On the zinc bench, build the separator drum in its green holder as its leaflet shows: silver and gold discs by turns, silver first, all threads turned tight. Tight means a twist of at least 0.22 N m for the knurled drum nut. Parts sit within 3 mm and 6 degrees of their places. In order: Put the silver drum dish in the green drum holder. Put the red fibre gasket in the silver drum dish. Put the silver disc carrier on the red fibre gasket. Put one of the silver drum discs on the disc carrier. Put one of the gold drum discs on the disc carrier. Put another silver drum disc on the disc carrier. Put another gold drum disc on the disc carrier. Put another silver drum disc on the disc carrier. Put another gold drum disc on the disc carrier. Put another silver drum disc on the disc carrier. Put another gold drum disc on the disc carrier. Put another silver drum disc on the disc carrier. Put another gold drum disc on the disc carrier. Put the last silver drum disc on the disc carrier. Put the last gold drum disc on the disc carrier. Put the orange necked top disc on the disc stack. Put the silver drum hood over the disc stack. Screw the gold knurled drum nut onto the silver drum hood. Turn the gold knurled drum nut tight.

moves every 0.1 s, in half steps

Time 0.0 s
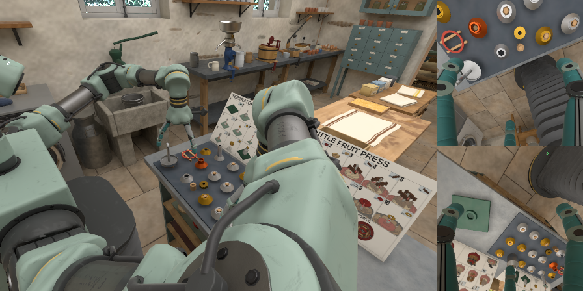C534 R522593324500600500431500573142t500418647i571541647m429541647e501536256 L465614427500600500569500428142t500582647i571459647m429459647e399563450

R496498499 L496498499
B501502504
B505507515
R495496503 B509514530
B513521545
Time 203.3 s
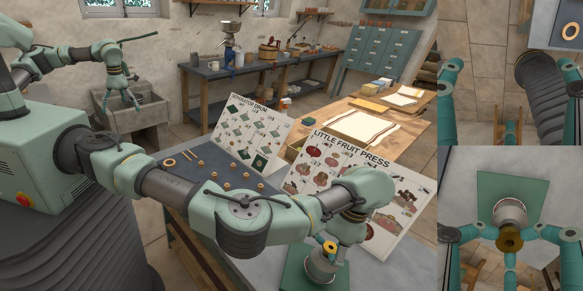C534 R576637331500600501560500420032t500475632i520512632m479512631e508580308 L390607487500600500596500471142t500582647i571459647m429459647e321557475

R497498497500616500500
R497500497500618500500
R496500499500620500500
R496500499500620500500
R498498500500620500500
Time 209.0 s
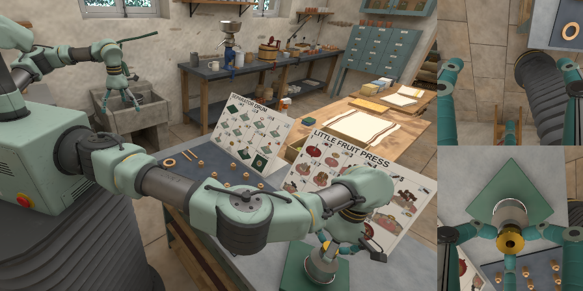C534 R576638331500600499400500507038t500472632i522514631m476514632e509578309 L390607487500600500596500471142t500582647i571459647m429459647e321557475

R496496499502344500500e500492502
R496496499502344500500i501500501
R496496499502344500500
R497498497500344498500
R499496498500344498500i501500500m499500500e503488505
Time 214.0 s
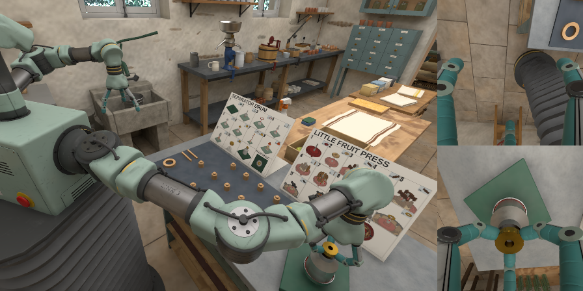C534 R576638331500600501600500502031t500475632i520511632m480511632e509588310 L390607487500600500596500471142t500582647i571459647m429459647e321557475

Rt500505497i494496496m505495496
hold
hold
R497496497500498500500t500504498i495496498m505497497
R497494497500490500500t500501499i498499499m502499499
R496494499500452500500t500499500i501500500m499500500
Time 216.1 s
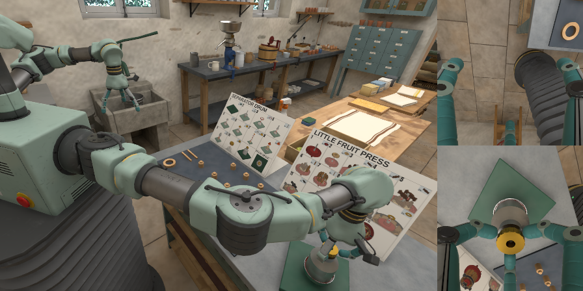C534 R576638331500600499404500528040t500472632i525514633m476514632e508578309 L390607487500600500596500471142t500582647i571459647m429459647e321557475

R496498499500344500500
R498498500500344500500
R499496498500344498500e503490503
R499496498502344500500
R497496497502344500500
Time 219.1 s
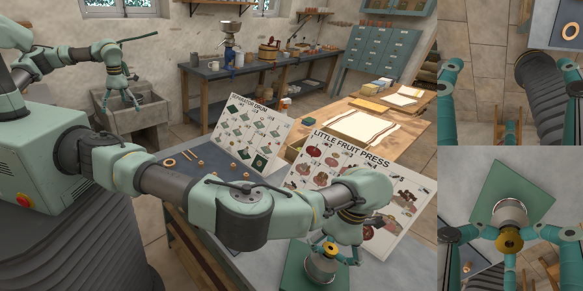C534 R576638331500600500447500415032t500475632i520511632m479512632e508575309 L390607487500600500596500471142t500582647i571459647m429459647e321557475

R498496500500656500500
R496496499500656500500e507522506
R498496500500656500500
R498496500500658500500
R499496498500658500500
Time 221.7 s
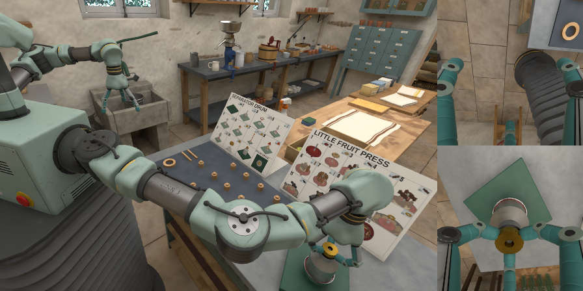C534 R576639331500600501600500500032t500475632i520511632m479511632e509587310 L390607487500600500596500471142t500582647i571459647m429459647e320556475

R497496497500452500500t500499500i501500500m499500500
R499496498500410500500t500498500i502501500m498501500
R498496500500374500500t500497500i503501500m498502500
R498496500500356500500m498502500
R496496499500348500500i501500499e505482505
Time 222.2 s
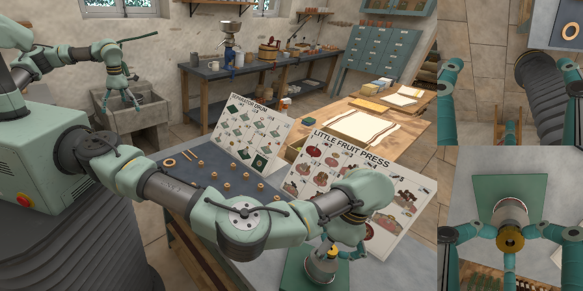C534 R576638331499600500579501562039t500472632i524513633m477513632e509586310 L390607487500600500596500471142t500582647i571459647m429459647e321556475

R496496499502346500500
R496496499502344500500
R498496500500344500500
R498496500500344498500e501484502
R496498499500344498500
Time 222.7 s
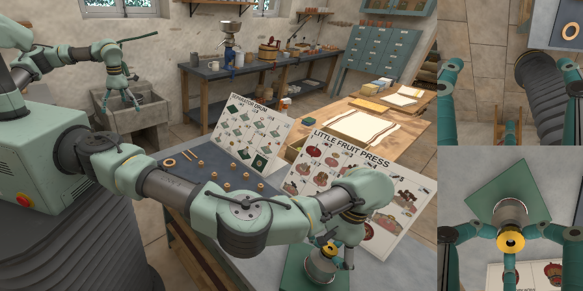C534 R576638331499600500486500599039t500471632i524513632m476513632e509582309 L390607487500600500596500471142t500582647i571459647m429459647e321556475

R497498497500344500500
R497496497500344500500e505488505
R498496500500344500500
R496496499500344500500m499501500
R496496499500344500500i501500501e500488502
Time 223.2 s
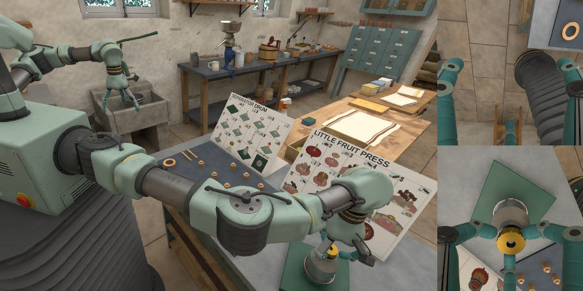C534 R576639331500600499407500538040t500471632i524513632m476513632e509579309 L390607487500600500596500471142t500582647i571459647m429459647e321556475

R496496499500344500500i501501501
R496496499500344500500
R496496499500344500500e500490502
R496496499500344500500
R499496498502344500500
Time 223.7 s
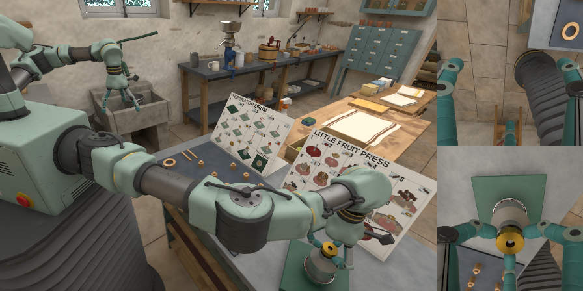C534 R575638331500600499421500439041t500471632i525514633m475514632e508576309 L390607487500600500596500471142t500582647i571459647m429459647e321556475

R499496498502344500500
R499498498500344500500e504492507
R496498499500344500500
R496498499500344500500
R497496497500344500500e501496504
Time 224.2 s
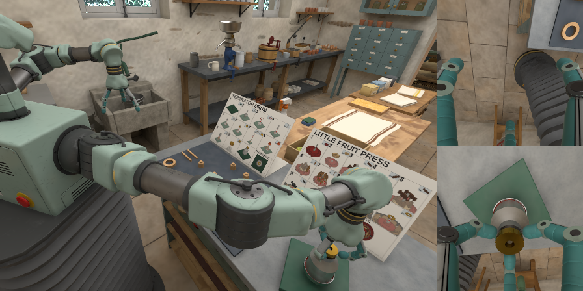C534 R576639331500600500514500401041t500471632i525514633m475514632e508574309 L390607487500600500596500471142t500582647i571459647m429459647e321556475

R497496497500344500500
R499496498502344500500
R498496500502352500500
R498496500500390500500
hold
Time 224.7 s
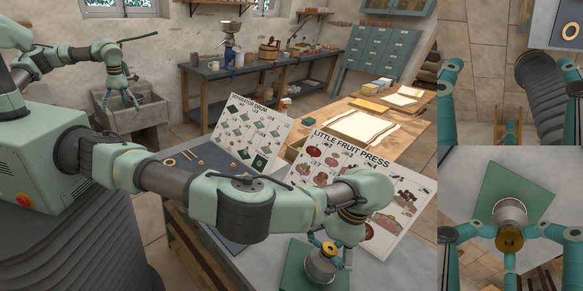C534 R576638331500600500588500452041t500471632i525514633m475514632e508572310 L390607487500600500596500471142t500582647i571459647m429459647e321556475

R496496499500472500500
hold
hold
hold
hold
R496498499500502500500t500505500i496498500m504498500
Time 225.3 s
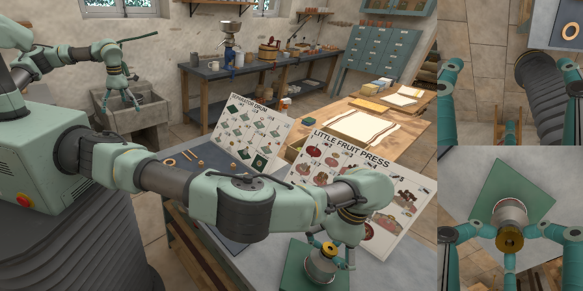C534 R576638331500600500591500459041t500471632i525514633m475514632e508571310 L390607487500600500596500471142t500582647i571459647m429459647e321556475

R496498499500512498500t500506500
R496498499500548498500i496497500m504498500e500512498
R499496498500590498500t500498500i496497500m504498500
R499496498500626500500t500500499i497499498m502499498
R499498498500644500500t500504497i493497495m506496496
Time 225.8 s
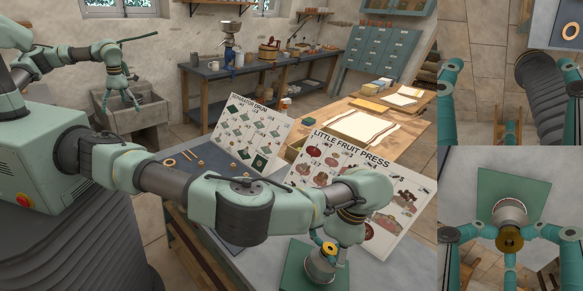C534 R576638331501600500563500422034t500474632i522511633m479512633e508573309 L390607487500600500596500471142t500582647i571459647m429459647e321556475

R498498500500652500500t500508496i489496493m509494494e501516502
R496496499500656500500t500508496i489495494m510494494
R496496499500656500500i490495495
R496496499500656500500t500507497i491495495
R496496499500656500500e503512505
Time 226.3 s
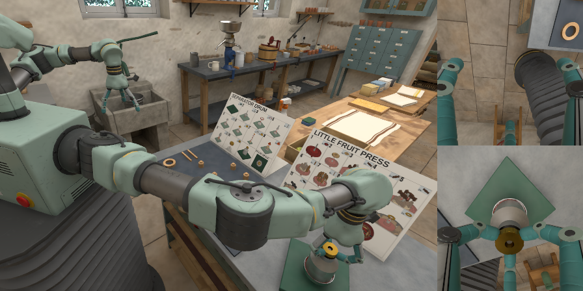C534 R576639331500600500475500403032t500475632i520511632m479512632e508575309 L390607487500600500596500471142t500582647i571459647m429459647e321556475

R498496500500656498500m509494495
R498496500500656498500
R498496500500656500500e504514507
R499496498500658500500
R498496500500658500500e506522508
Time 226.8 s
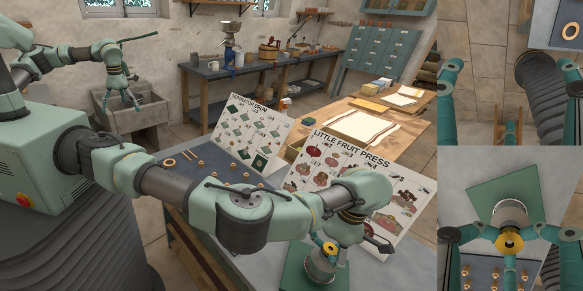C534 R576639331500600500401500483032t500476632i520511632m479512632e508577309 L390607487500600500596500471142t500582647i571459647m429459647e321556475

R498496500500656500500
R496496499500656500500
R496496499500656500500
R496496499500656500500m509493495e506514508
R498496500500656500500
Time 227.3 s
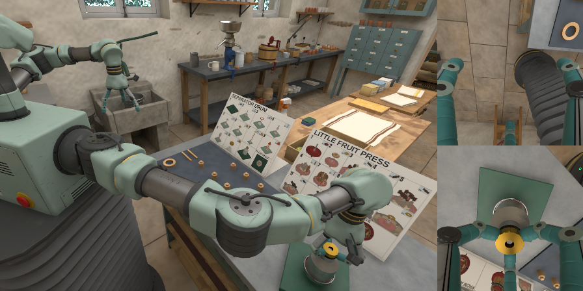C534 R576639331500600500436500577032t500475632i520511632m479512632e508580309 L390607487500600500596500471142t500582647i571459647m429459647e321556475

R499496498500656500500
R499496498500656500500e506520510 Le506500501
R497496497500656500500
R496496499500656500500
R496496499500656500500
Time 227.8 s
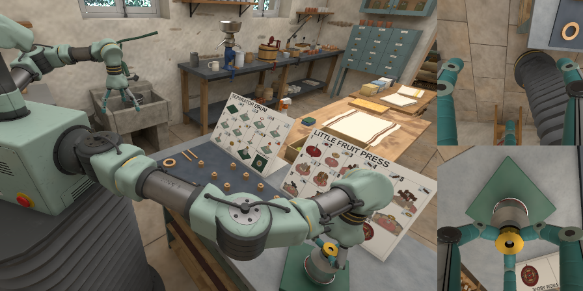C534 R576639331499600500534500594031t500475632i520511632m479512632e509583309 L390607487500600500596500471142t500582647i571459647m429459647e321556475

R496496499500658500500e506522510
R499496498500658500500
R499496498500656500500
R499496498500648500500
R496496499500610498500
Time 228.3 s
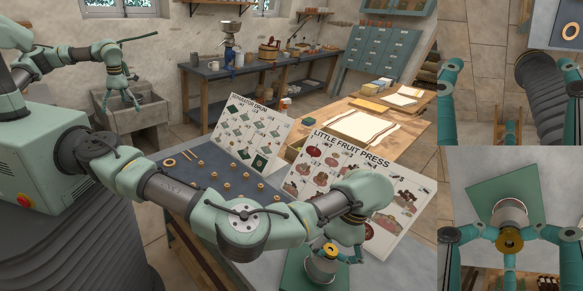C534 R576639331499600500598501519031t500475632i520511632m479511632e509587310 L390607487500600500596500471142t500582647i571459647m429459647e321557475

hold
hold
R497496497500510500500
Rm509492494
hold
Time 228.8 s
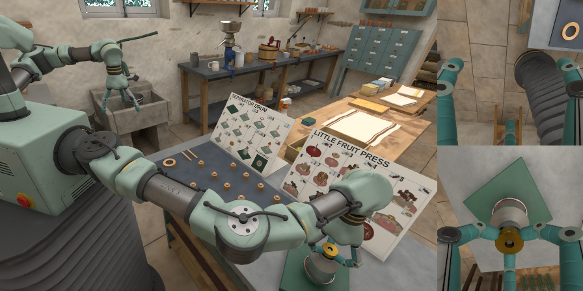C534 R576639331500600500600500500031t500475632i520511632m479511632e509588309 L390607487500600500596500471142t500582647i571459647m429459647e321557475

hold
R498496500500498500500t500505498i494496497m507495496
R498494500500488500500t500502499i498499499m503498499
R498494500500452500500t500499500i501500500m500501500e501498506
R497496497500410500500t500498500i502501500m498501500
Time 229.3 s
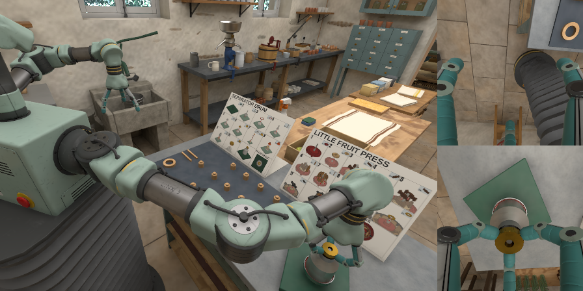C534 R576639331500600500599500512034t500474632i521512632m478511632e509587310 L390607487500600500596500471142t500582647i571459647m429459647e321557475

R497496497502374500500t500497500i503501500m497502500
R497496497500356500500e501482502
R496496499500348500500
R496496499500344500500i500500499
R498496500500344500500e504484507
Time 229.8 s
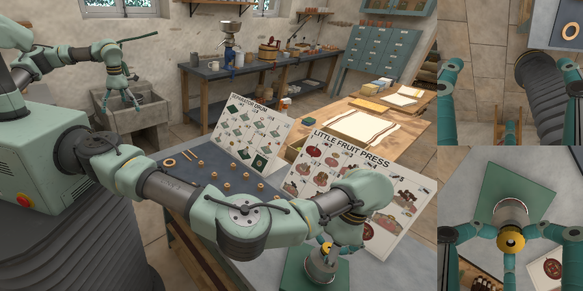C534 R576639331499600500547501588040t500471632i524514632m475513632e509584309 L390607487500600500596500471142t500582647i571459647m429459647e321557475

R498496500502344500500
R498496500502344500500
R496496499500344500500e501486502
R496496499500344500500
R496496499500344500500
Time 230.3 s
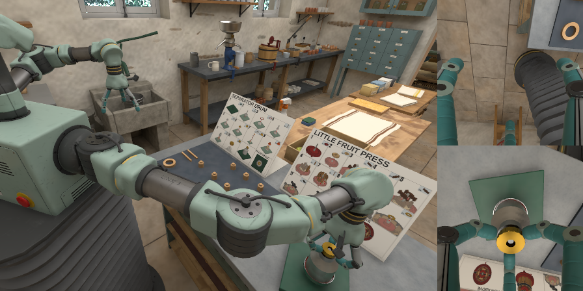C534 R576639331499600499447500585040t500471632i524514632m475513632e509581309 L390607487500600500596500471142t500582647i571459647m429459647e321556475

R497496497500344500500e500488502
R496496499500344500500
R498496500502344500500i501500501m500501500
R498496500500344500500
R498496500500344500500e501488504
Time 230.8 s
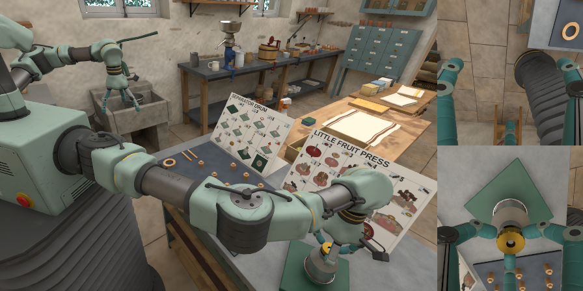C534 R576639331500600499400500507040t500471632i524514632m475514633e509578309 L390607487500600500596500471142t500582647i571459647m429459647e321557475

R496496499500344498500
R497496497502344500500
R497496497502344500500e503492505
R497496497500344500500i500501500
R496496499500344500500
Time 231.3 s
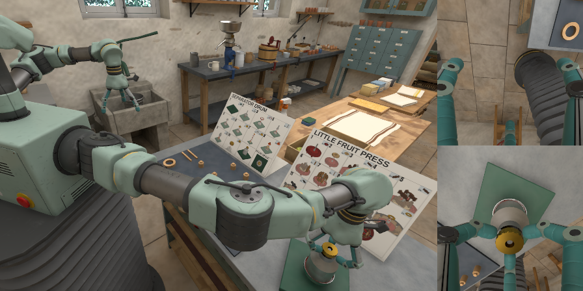C534 R576639331500600500453500412041t500471632i524514633m475514633e508575309 L390607487500600500596500471142t500582647i571459647m429459647e321557475

R496496499500344500500e501492504
R497496497500344500500
R499496498502344500500
R499498498500344500500e501496506
R498496500502344500500
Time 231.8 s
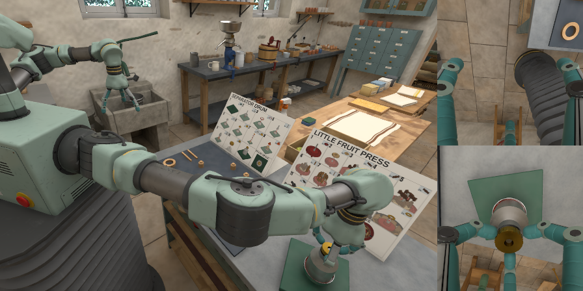C534 R576639331500600500553500415041t500471632i524515633m475514633e508573309 L390607487500600500596500471142t500582647i571459647m429459647e321556475

R496496499500352500500
R496496499500390500500
hold
hold
hold
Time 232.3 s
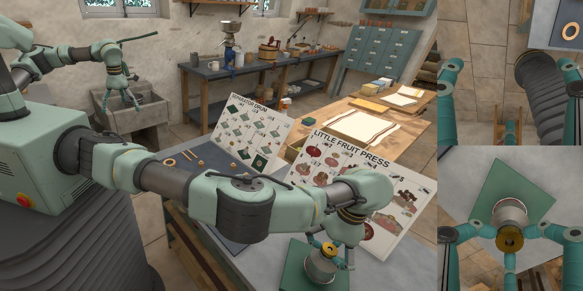C534 R576639331500600500590500457041t500471632i524515633m475514633e508572310 L390607487500600500596500471142t500582647i571459647m429459647e321557475

hold
hold
Rt500504500i497498500m504498500
R496496499500510500500t500505500i496497500
R496496499500544500500i496497500m504498500
R498496500500582500500t500499500i496497500m504498500e500512502
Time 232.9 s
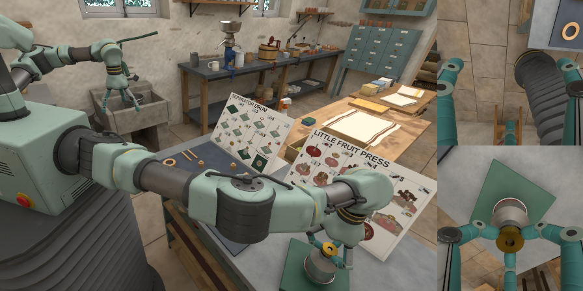C534 R575639331500600500586500449034t500475633i522512633m479513633e508572310 L390607487500600500596500471142t500582647i571459647m429459647e321557475

R499498498500614498500t500500499i497499498m503498498
R498498500500630498500t500505497i492496495m507495495
R496498499500638500500t500510495i488494492m512492492
R496496499500642500500t500510495i487494492m513492492e501512502
R496496499500642500500t500509496
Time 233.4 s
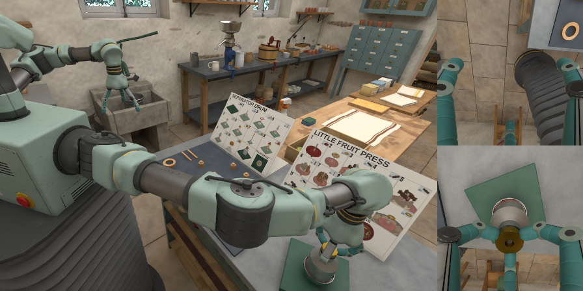C534 R576639331500600500516500401032t500475632i520511632m480512632e508573309 L390607487500600500596500471142t500582647i571459647m429459647e321557475

R498496500500642498500i488494493
R498496500500642498500
R498496500500642500500e504514507
R499496498500642500500
R498496500500642500500
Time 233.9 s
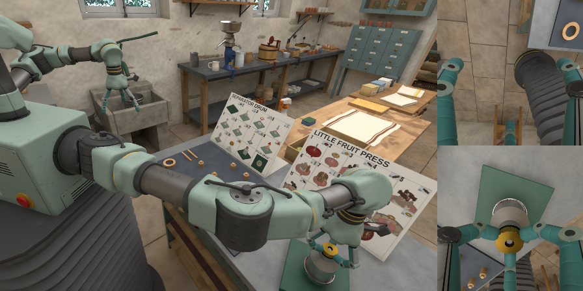C534 R576639331500600500429500430032t500475632i520511632m479512632e508576309 L390607487500600500596500471142t500582647i571459647m429459647e321557475

R498496500500642500500e503516505
R496496499500640500500
R498496500500630500500
R496496499500618500500m512491492
R498496500498608500500
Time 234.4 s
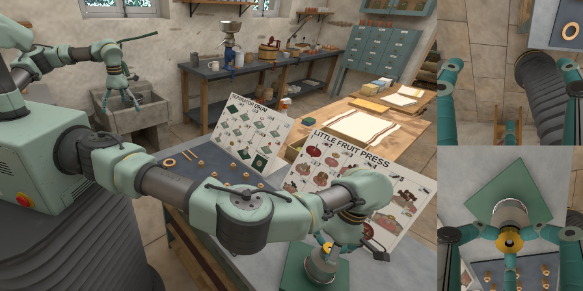C534 R576639331500600500401500510032t500475632i520511632m480512632e508578309 L390607487500600500596500471142t500582647i571459647m429459647e321556475

R496496499498602500500e506512508
R498496500500600500500
R499496498500600500500
R499496498500600500500
R497496497500596500500
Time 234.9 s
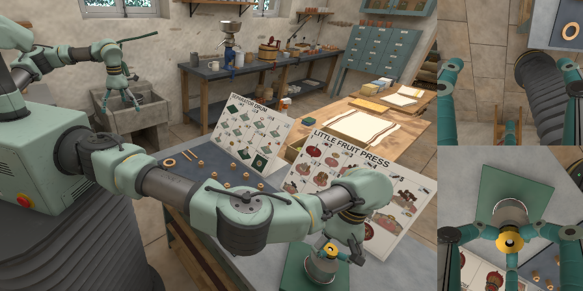C534 R576639331499600499424500565032t500475632i522509632m481514632e509579309 L390607487500600500596500471142t500582647i571459647m429459647e321557475

R497496497500580500500i485497493m509487492e501514502
R499496498500562500500
R499496498500546500500t500509495i486500494m507483492
R499496498500540500500
R499496498500536500500i485501493
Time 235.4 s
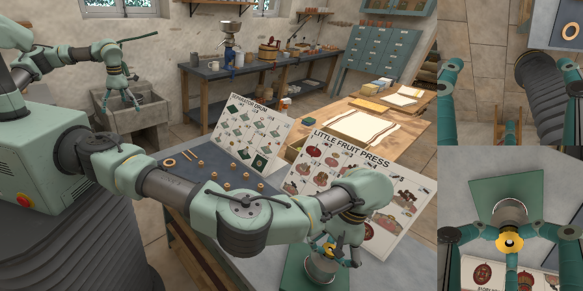C534 R576639331499600500459500591031t500475632i522508632m481514632e509581309 L390607487500600500596500471142t500582647i571459647m429459647e321557475

R496496499500490500500
hold
Ri484502493m508484492
hold
hold
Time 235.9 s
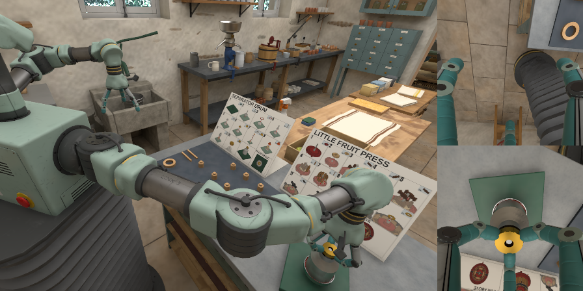C534 R575639331499600500453500588031t500475632i519512631m479511632e509581309 L390607487500600500596500471142t500582647i571459647m429459647e321557475

Rt500505497i494498497m506494496
R499494498t500501500i501499500m501500500
R499492498t500498500i502499500m499501500
R499488498t500497500i503500500m498501500
R498472500t500496500i503501500m497501500
R496452499t500495500i506503500m495503500
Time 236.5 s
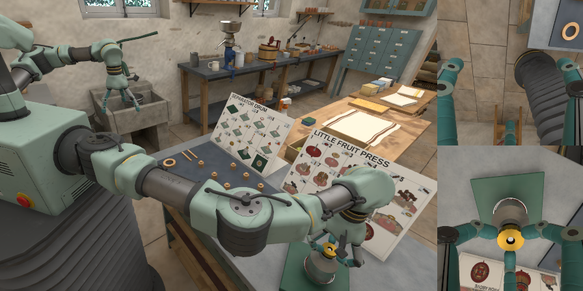C534 R576637331499600500453500588038t500472632i523513632m476513633e509580309 L390607487500600500596500471142t500582647i571459647m429459647e321557475

R492420500i505504500
R481396502i504503500
R458384504e488460483
R434386509
R409402511
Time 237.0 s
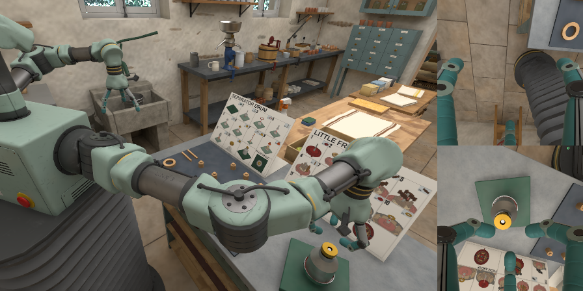C534 R570618332499600500453500588047t500468632i528516632m473516633e507573307 L390607487500600500596500471142t500582647i571459647m429459647e321557475

R396422514
R401446511
R417464511
R445480505
hold
